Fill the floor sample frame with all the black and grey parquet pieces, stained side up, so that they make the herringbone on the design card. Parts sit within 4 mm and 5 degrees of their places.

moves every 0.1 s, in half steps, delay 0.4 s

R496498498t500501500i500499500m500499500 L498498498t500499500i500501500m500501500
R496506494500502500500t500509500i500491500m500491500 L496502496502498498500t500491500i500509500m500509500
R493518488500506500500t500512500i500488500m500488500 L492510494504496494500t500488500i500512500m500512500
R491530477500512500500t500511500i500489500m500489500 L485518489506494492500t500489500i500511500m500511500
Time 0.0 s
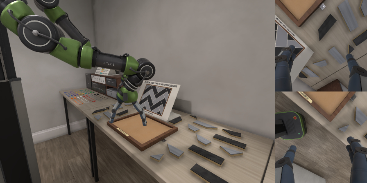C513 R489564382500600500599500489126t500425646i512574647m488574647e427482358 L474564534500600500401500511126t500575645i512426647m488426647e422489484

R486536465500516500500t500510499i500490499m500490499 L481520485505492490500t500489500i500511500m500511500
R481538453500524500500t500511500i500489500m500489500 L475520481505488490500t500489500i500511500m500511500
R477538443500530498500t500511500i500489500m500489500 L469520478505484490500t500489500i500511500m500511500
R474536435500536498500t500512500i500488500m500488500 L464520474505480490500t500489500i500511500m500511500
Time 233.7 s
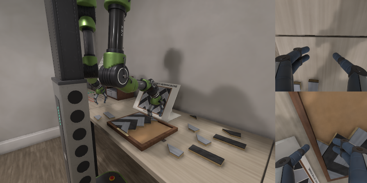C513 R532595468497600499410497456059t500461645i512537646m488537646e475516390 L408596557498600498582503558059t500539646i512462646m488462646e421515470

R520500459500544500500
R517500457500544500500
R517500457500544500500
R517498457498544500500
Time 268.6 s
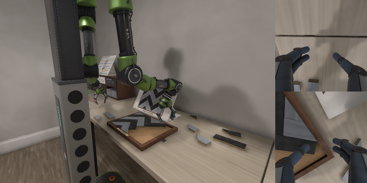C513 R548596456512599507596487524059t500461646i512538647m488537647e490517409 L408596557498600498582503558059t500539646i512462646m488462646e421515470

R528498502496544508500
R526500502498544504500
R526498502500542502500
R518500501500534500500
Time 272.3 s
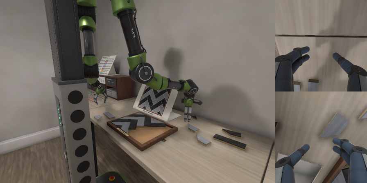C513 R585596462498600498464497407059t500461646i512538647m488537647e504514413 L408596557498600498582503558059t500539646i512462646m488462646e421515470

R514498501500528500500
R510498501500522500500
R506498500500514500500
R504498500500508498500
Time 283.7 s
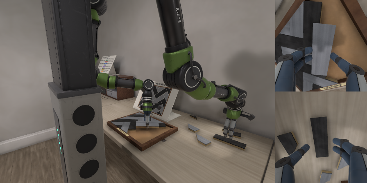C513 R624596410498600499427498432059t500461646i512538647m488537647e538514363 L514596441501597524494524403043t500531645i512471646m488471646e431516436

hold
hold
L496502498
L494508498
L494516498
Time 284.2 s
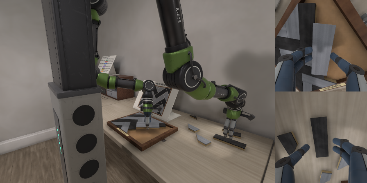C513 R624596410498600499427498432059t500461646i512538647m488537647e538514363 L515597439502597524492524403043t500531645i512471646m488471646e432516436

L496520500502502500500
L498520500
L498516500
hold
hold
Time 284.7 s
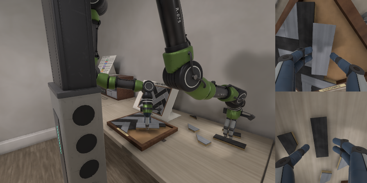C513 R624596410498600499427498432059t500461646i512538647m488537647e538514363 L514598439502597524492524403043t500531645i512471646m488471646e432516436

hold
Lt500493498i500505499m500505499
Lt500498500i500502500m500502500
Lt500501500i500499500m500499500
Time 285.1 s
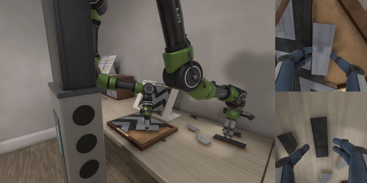C513 R624596410498600499427498432059t500461646i512538647m488537647e538514363 L514601439502597525491525404043t500531645i512471646m488471646e433516436

Lt500502500i500498500m500498500
Lt500503500i500496500m500497500
Lt500504500i500496500m500496500
Lt500506500i500494500m500494500
hold
Lm500496500
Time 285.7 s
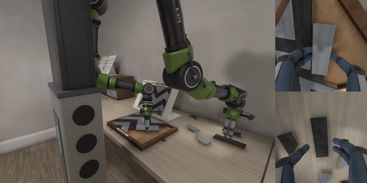C513 R624596410498600499427498432059t500461646i512538647m488537647e538514363 L514601439502597524491525403046t500533646i512469646m488469646e433516436

Li500498500
hold
hold
L500500504
L499502510
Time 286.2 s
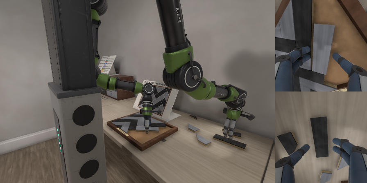C513 R624596410498600499427498432059t500461646i512538647m488537647e538514363 L514601439502597524491525403057t500538646i512464646m488464646e433516436

L499502514
L499502514
L499500514
L499500512
L498500508
L498500504
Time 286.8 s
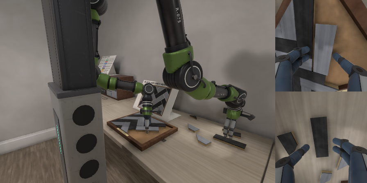C513 R624596410498600499427498432059t500461646i512538647m488537647e538514363 L514602440502597524491524403059t500539646i512462646m488462646e433516436

hold
hold
L498498496
L498494492500500500500t500498500
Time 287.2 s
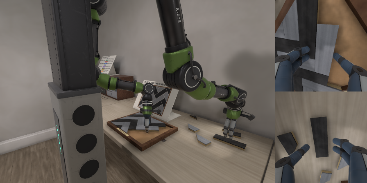C513 R624596410498600499427498432059t500461646i512538647m488537647e538514363 L514602442502597524491524403060t500540645i512462646m488462646e433516436

L498488494494500500500
L498484498488500501500t500499500
L496480508484496499500
L493476520484492499500t500501500
L488478535484484499500
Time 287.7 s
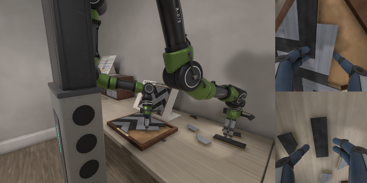C513 R624596410498600499427498432059t500461646i512538647m488537647e538514363 L514601442502597524491524403059t500539646i512462646m488462646e433516436

L485482549484478501500
L480490565484470501500
L475496580486464501500
L467498588490458499500
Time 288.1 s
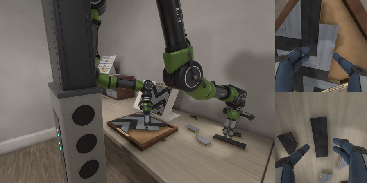C513 R624596410498600499427498432059t500461646i512538647m488537647e538514363 L514598444502599515494515401059t500539646i512462646m488462646e433516435

L465498590494456500500
L459498585498454500500
L457498581500454500500
L454498575502454500500
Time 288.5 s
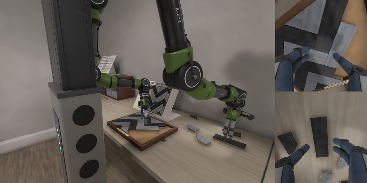C513 R624596410498600499427498432059t500461646i512538647m488537647e538514363 L511596454500600506509506401059t500539646i512462646m488462646e434516432

L452498573502454502500
L450500567502454502500
L448502563502454502500
L445502559502454502500
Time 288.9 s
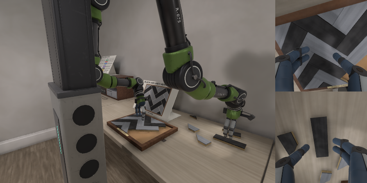C513 R624596410498600499427498432059t500461646i512538647m488537647e538514363 L504596469500600502536502407060t500539646i512462646m488462646e436516429

L445500557502454502500
L441500552502454500500
L439500548502454500500
L434500542500456500500
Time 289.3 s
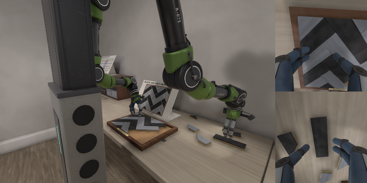C513 R624596410498600499427498432059t500461646i512538647m488537647e538514363 L495596483499600502564502423060t500539646i512462646m488462646e438516427

L434500540500456502500
L432500536500454502500
L430500530502454502500
L427498524502454502500
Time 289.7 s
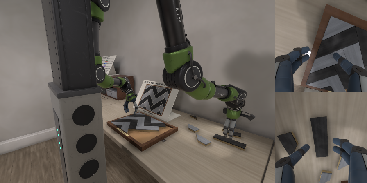C513 R624596410498600499427498432059t500461646i512538647m488537647e538514363 L486596491498600501581502441060t500539646i512462646m488462646e440516424

L425498520502454502500
L423498517500454502500
L420500511500454502500
L416500505500456502500
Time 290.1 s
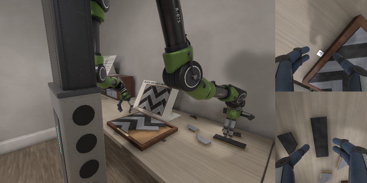C513 R624596410498600499427498432059t500461646i512538647m488537647e538514363 L472596499498600501595502470060t500539646i512462646m488462646e443516423

L414502501500456502500
L412502497500454502500
L410502495500454502500
L407500489500454502500
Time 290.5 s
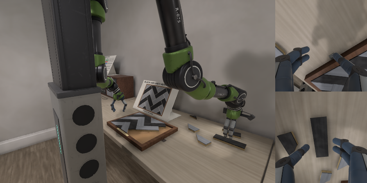C513 R624596410498600499427498432059t500461646i512538647m488537647e538514363 L459596502498600500600502498060t500539646i512462646m488462646e446516420

L407500485500456502500
L407502480500456502500
L408504477500458502500
L418508477500464502500
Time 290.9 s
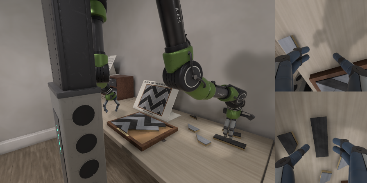C513 R624596410498600499427498432059t500461646i512538647m488537647e538514363 L445596501498600499597503522060t500539646i512462646m488462646e451515419

L431512480500470502500
L449516483500478502500
L465516488500486502500
L480514493500492500500
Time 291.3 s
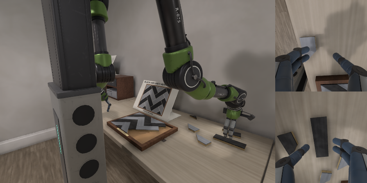C513 R624596410498600499427498432059t500461646i512538647m488537647e538514363 L429597499498600498588502548060t500539646i512462646m488462646e456515420

L490510497
hold
hold
hold
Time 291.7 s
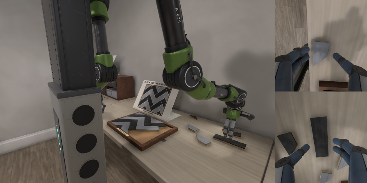C513 R624596410498600499426498432059t500461646i512538647m488537647e538514363 L418600495498600498579503561060t500539646i512462646m488462646e457515423

L500506500
L500512502500502502500
L500520502
L500526502
L500524500
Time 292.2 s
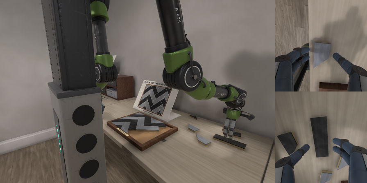C513 R624596410498600499427498432059t500461646i512538647m488537647e538513363 L418601495498600498578503562060t500539646i512462646m488462646e457515424

L500520500
hold
L498504498
hold
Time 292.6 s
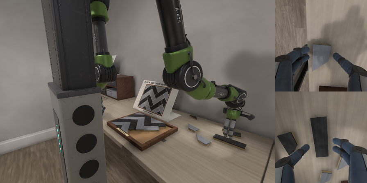C513 R624596410498600499427498432059t500461646i512538647m488537647e538513363 L418604496497600498579503561060t500539646i512462646m488462646e456516424

hold
hold
Lt500496500i500504500m500504500
Lt500495500i500505500m500505500
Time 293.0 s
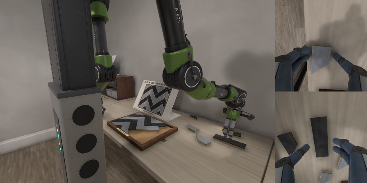C513 R624596410498600499427498432059t500461646i512538647m488537647e538514363 L418606496497600498579503561060t500539646i512462646m488462646e456516425

Lt500495500
Lt500495500i500505500m500505500
Lt500495500i500505500m500505500
Lt500495500m500505500
Lt500495500i500505500m500505500
Lt500498500i500501500m500501500
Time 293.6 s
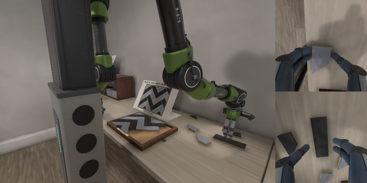C513 R624596410498600499427498432059t500461646i512538647m488537647e538514363 L418606496497600498579503561053t500536646i512466646m488466646e456516425

Lt500495498i500503499m500503499
Lt500491498i500506499m500506499
Lt500491498
Li500507499m500508499
hold
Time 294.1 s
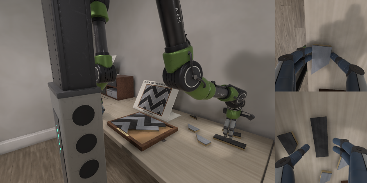C513 R624596410498600499427498432059t500461646i512538647m488537647e538513363 L418606496497600498579503561044t500532646i512470647m488470647e456516425

hold
R498508500
R498520500
R500536500498500500500
R500546498
R498544500
R498534500
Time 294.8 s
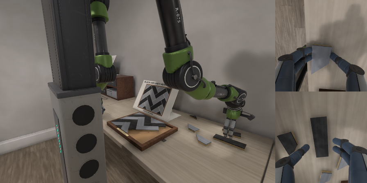C513 R624596410498600499426498432059t500461646i512538647m488537647e538513363 L418606496497600498579503561043t500530645i512470646m488470647e456516425

R498520500
R498508498
hold
hold
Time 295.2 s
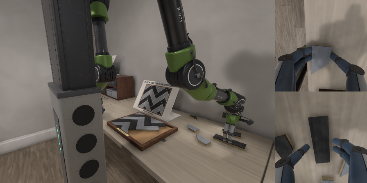C513 R624604410498600498426497432059t500461646i512538647m488537647e542512364 L418606496497600498579503561043t500530645i512470646m488470647e456516425

hold
hold
R500500500
hold
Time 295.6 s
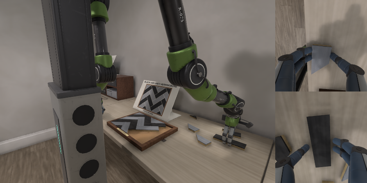C513 R624606410498600498427497432059t500461646i512538647m488537647e543512365 L418606496497600498579503561043t500530645i512470646m488470647e456516425

hold
R498500498
hold
hold
Rt500505500i500495500m500495500
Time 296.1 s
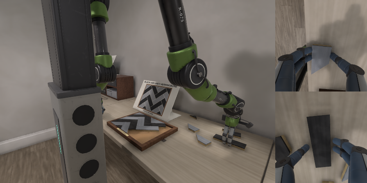C513 R624607410498600498427497432059t500461646i512538647m488537647e543512365 L418606496497600498579503561043t500530645i512470646m488470647e456516425

hold
Rt500505500i500495500m500495500
Rt500505500i500495500m500495500
Rt500505500i500494500m500495500
Rt500506500i500494500m500495500
Rt500501500i500499500m500499500
Rt500504499i500497499m500497499
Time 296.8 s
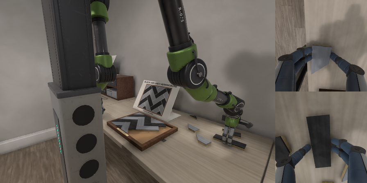C513 R624607410498600498426497432051t500465646i512533647m488533647e543512365 L418606496497600498579503561043t500530645i512470646m488470647e456516425

Rt500507498i500494498m500495499
Rt500510497i500493498m500493498
hold
Ri500492499m500492499
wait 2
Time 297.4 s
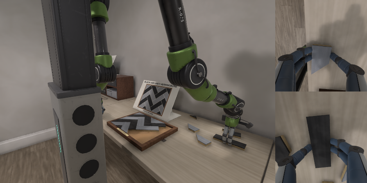C513 R624607410498600498426497432044t500469646i512530647m488530647e543512365 L418606496497600498579503561043t500530645i512470646m488470647e456516425

R500488500
R500476500
R500458498
R498444496
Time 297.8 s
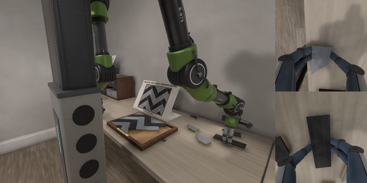C513 R624607410498600498426497432043t500470645i512530647m488530647e543512365 L418606496497600498579503561043t500530645i512470646m488470647e456516425

R494436496500496500500
R490434499500492500500
R482446501500486502500
R476460503500480500500
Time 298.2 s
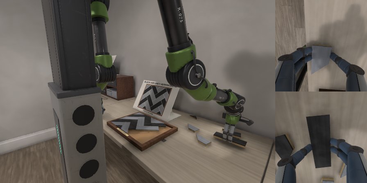C513 R625602410498600498426497432043t500470645i512530647m488530647e541512364 L418606496497600498579503561043t500530645i512470646m488470647e456516425

R468478506500472500500
R462490506500466500500
R458496506500462500500
R454498505500458502500
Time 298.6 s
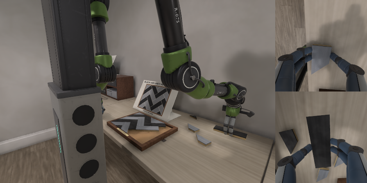C513 R623591410498600498430497428043t500470645i512530647m488530647e536514362 L418606496497600498579503561043t500530645i512470646m488470647e456516425

R454498507500458500500
R452498507500458500500
R452498507502458500500
R452496505502458502500
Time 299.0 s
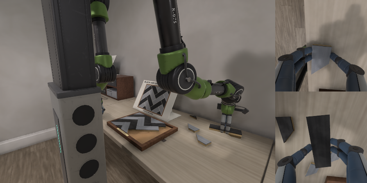C513 R616590411499600497447497415043t500470645i512530647m488530647e532515360 L418606496497600498579503561043t500530645i512470646m488470647e456516425

R452498505500458502500
R452500507500458502500
R452500507500458500500
R452500505500458500500
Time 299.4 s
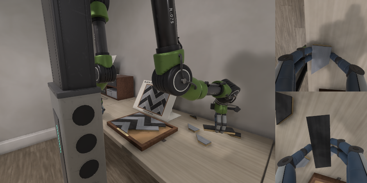C513 R609590413500600497468497405043t500470645i512530647m488530647e528516358 L418606496497600498579503561043t500530645i512470646m488470647e456516425

R450500505500458500500
R450498507500456502500
R450498509500456502500
R452498507500458500500
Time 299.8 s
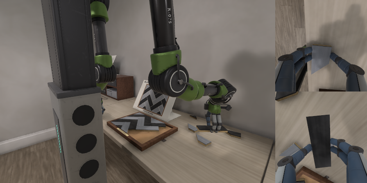C513 R599590414500600497497497400043t500470645i512530647m488530647e525516357 L418606496497600498579503561043t500530645i512470646m488470647e456516425

R452498505500458500500
R452498505500458500500
R452498505500458502500
R450498505500458502500
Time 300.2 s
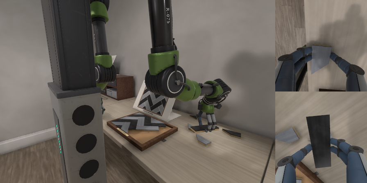C513 R591590416501600497523497403043t500470645i512530647m488530647e522517356 L418606496497600498579503561043t500530645i512470646m488470647e456516425

R450498505500458502500
R450498505500458500500
R452498505500458500500
R454498505500458500500
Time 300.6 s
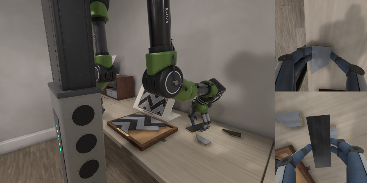C513 R583590417502600497548497412043t500470645i512530647m488530647e520517355 L418606496497600498579503561043t500530645i512470646m488470647e456516425

R456500505500458500500
R454502507500458502500
R452500507500458502500
R454500507500460502500
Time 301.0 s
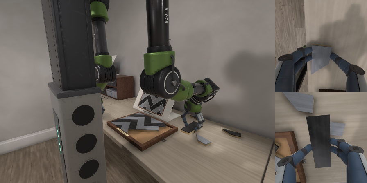C513 R574589418503600498569496428043t500470645i512530647m488530647e518517354 L418606496497600498579503561043t500530645i512470646m488470647e456516425

R468498504500472500500
hold
hold
hold
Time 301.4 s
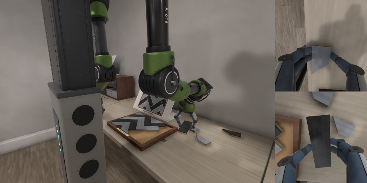C513 R566590419503600498585497448043t500470645i512530647m488530647e517517354 L418606496497600498579503561043t500530645i512470646m488470647e456516425

R482498501500486502500
R466500504500470500500
R454500505500460500500
R452500503500458500500
